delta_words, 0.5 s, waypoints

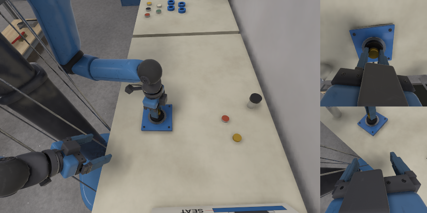R -240 507 187, 48 71 51, 73 0 -68, 94. L -57 579 365, 0 100 0, -34 0 -94, 31. Base. Camera 634, -6 83 56, 100 7 0

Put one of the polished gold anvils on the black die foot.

R right 0 L down 1 open 21 B500500500
